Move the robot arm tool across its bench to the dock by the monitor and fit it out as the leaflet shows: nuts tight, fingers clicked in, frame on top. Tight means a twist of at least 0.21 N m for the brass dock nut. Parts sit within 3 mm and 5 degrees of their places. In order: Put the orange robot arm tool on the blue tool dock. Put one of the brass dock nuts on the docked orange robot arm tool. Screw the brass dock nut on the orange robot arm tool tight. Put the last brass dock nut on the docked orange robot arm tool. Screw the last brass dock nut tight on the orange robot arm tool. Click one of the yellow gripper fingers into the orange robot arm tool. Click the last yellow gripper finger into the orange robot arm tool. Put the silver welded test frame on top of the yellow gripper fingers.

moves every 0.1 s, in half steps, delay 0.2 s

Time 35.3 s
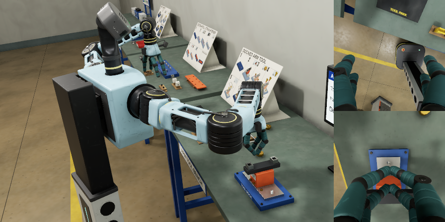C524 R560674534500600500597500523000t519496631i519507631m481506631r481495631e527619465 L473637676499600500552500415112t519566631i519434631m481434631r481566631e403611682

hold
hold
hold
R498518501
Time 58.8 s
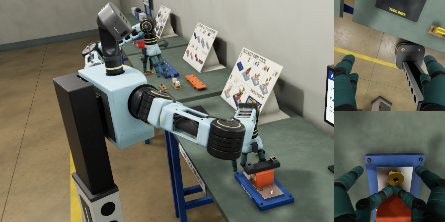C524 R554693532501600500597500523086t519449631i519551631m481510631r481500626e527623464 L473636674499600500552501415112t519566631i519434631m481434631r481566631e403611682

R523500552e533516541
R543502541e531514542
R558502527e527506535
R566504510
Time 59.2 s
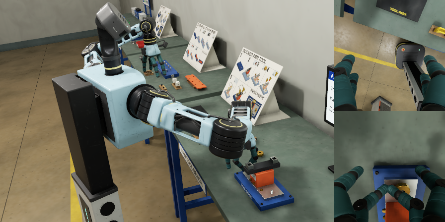C524 R553693540500600499597500523086t519449631i519551631m481501627r481490631e532626470 L473637675500600500552500415112t519566631i519434631m481434631r481566631e403611682

R561504492
R550504475m500497499
R530502457
R506500446
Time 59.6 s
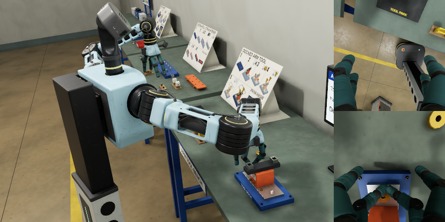C524 R563694543499600500597501524086t519449631i519551631m481501627r481491631e534626473 L473637676500600500552500415112t519566631i519434631m481434631r481566631e403611682

R477500446
R457500451
R459502469
R471502485
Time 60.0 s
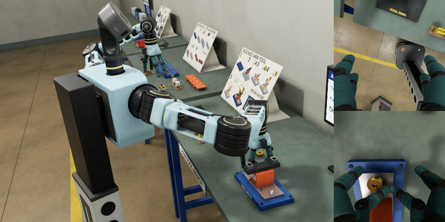C524 R563693534500600500597500524086t519449631i519551631m481508630r481497628e530624467 L474636674499600500552500415112t519566631i519434631m481434631r481566631e403611682

hold
hold
hold
hold
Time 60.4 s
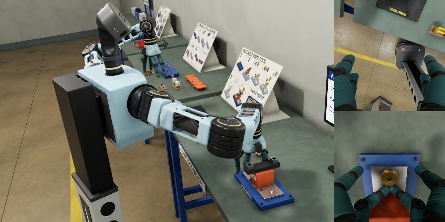C524 R559694533500600500597500524086t519449631i519551631m481507630r481495629e528623465 L473637675499600500552500415112t519566631i519434631m481434631r481566631e403611682

R475500502
R452502507
R441502516
R446500527
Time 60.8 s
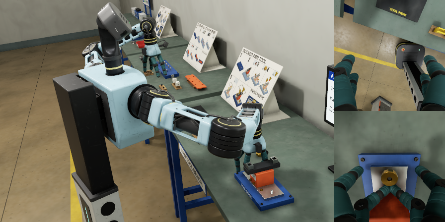C524 R557694532500600500597500523086t519449631i519551631m481507630r481495629e527623465 L473637675499600500552500415112t519566631i519434631m481434631r481566631e403611682

R466498543m500489494
R492498550m500489495
R520500546
R541500538m500490495
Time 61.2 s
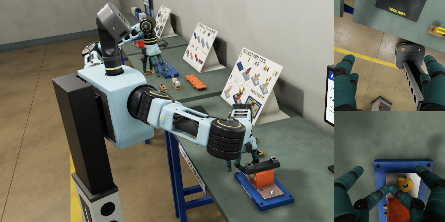C524 R551694538500600500597500523086t519449631i519551631m481504629r481493630e529624467 L473637675500600500552500415112t519566631i519434631m481434631r481566631e403611682

R556500521
R565500509
R563500491
R553498478
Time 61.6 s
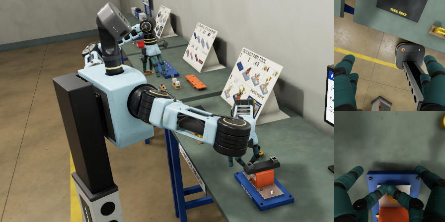C524 R558694543499600500597501524086t519449631i519551631m481502628r481491631e534626472 L473637675500600500552500415112t519566631i519434631m481434631r481566631e403611682

R532500461
R509500447
R478502447
R454502454
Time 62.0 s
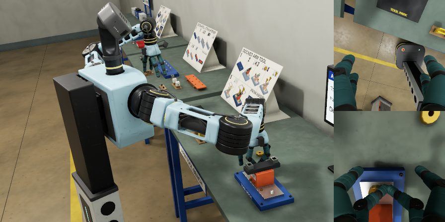C524 R565694541500600500597500524086t519449631i519551631m481503628r481493630e533626471 L473637676499600500552500415112t519566631i519434631m481434631r481566631e403611682

R436502470
R425500486
R429500507
R442500525
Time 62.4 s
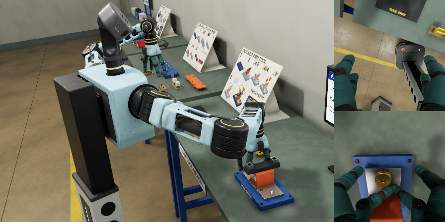C524 R557694533501600500597499524086t519449631i519551631m481510631r481500626e528623465 L474636674499600500552501415112t519566631i519434631m481434631r481566631e403611682

R468498547
R495498555m500488494
R523500552
R544500539
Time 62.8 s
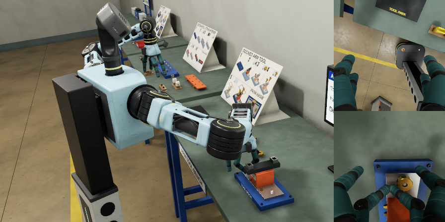C524 R551693538500600500597500524086t519449631i519551631m481505629r481494629e530624467 L473637675500600500552500415112t519566631i519434631m481434631r481566631e403611682

R557500523
R562500508
R557500490
R548502474
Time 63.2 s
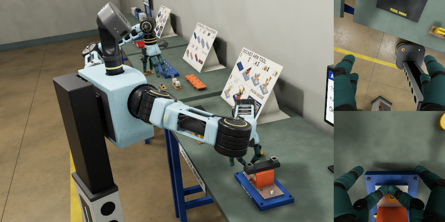C524 R559694544499600500597501524086t519449631i519551631m481504629r481493630e534627473 L473637675499600500552500415112t519566631i519434631m481434631r481566631e403611682

R527500457
R504500447
R476498447
R457498454
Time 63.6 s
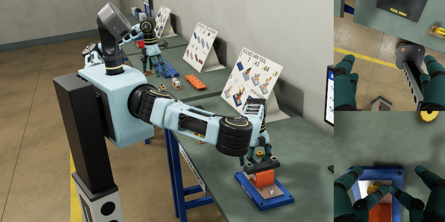C524 R565694540500600500597500524086t519449631i519551631m481505629r481494629e533626471 L473637675499600500552500415112t519566631i519434631m481434631r481566631e403611682

R458498468
R469500484
hold
hold
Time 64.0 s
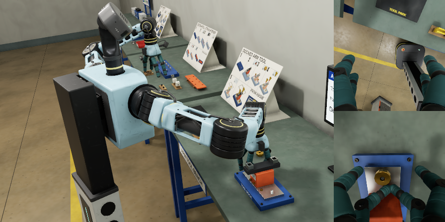C524 R560693533500600500597500524086t519449631i519551631m481506630r481494629e528623465 L473637675499600500552500415112t519566631i519434631m481434631r481566631e403611682

hold
hold
R475496502
R455496507
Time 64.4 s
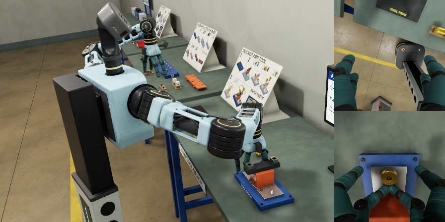C524 R559694533500600500597500524086t519449631i519551631m481506630r481494629e528623465 L473637675499600500552500415112t519566631i519434631m481434631r481566631e403611682

R444498517
R446502530m500488494
R464502547m500488494
R489502554e532514539
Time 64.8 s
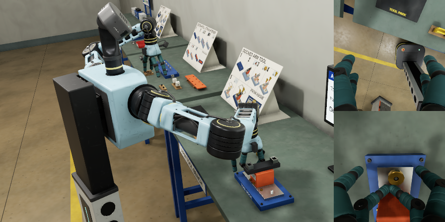C524 R554693533500600500597500523086t519449631i519551631m481505629r481494629e527623465 L474636674499600500552501415112t519566631i519434631m481434631r481566631e403611682

R520504549
R541502538
R556502521
R565502509
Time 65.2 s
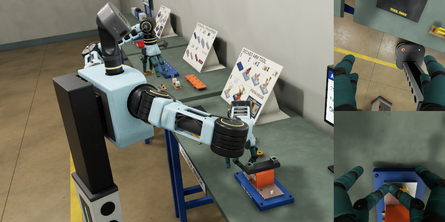C524 R553694542500600500597500524086t519449631i519551631m481505629r481493630e533626471 L473637675499600500552500415112t519566631i519434631m481434631r481566631e403611682

R560500490
R549500473
R529498456
R506500446
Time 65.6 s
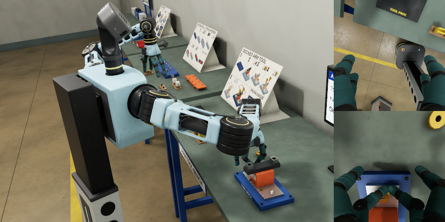C524 R563694543499600500597501524086t519449631i519551631m481504629r481493630e535626473 L473637675500600500552500415112t519566631i519434631m481434631r481566631e403611682

R479498445
R461498449
R461498465
hold
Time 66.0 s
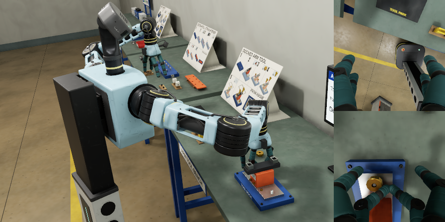C524 R564694535500600500597500524086t519449631i519551631m481506630r481495629e530624467 L474637675499600500552500415112t519566631i519434631m481434631r481566631e403611682

hold
hold
hold
hold
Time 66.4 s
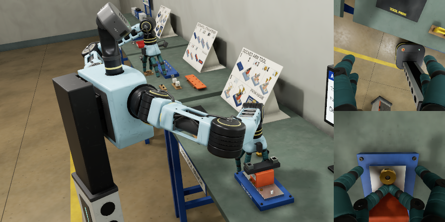C524 R560694533500600500597500524086t519449631i519551631m481505629r481493630e528623465 L473637675499600500552500415112t519566631i519434631m481434631r481566631e403611682

Rt500511500i500488500m500523502r500479502
R499496498
R498496501t500511500i500489500r500480501
R497496502500496500500t500511500i500489500r500490500
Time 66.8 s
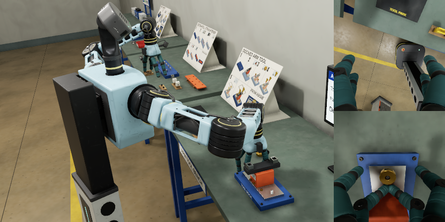C524 R560694532500600500597500524072t519456631i519544631m481516631r481482631e528623465 L473637675499600500552500415112t519566631i519434631m481434631r481566631e403611682

R491498508500482500500t500512500i500488500
R484502512500462500500t500508500i500492500m500501500
R481504515500440500500t500506498i500490498m500490497r500510497
R479504516500424500500t500504500i500496500m500501500r500499500
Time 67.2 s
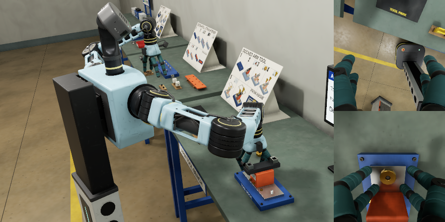C524 R559693534500600500595500531048t519469631i519532631m481527631r481473631e528623466 L473637675499600500552500415112t519566631i519434631m481434631r481566631e403611682

R481502515500416500500t500508499i500488498m500490498r500510498
R483502514500420500500t500501501i500499501m500505501r500495501
R487502509500444500500
R490500504500468500500m500506501
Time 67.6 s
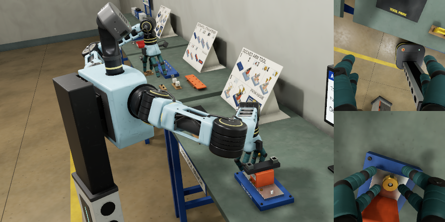C524 R557694536500600500577500564035t519474631i519525630m481522630r481478630e529624467 L473637675499600500552500415112t519566631i519434631m481434631r481566631e403611682

R496500500t500499500
Ri500501500
hold
hold
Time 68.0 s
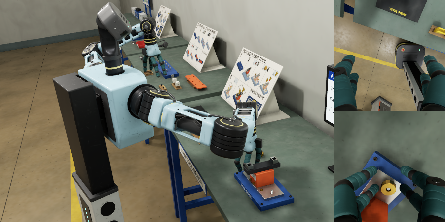C524 R556694537500600500563500578039t519472631i519527631m481528631r481473631e530624467 L473637675499600500552500415112t519566631i519434631m481434631r481566631e403611682

R499500498t500505500i500494500m500495500r500505500
R498502497
Rt500505500m500495500
Rt500505500i500494500m500495500r500505500
Rt500505500i500494500m500495500r500505500
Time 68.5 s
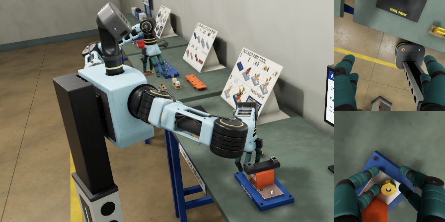C524 R556694537500600500563500578029t519477631i519522631m481523631r481477631e530624467 L473637675499600500552500415112t519566631i519434631m481434631r481566631e403611682

Rt500505500i500494500m500495500r500505500
Rt500505500i500494500m500499500r500499500
Rt500505500i500494500
Rt500505500i500494500
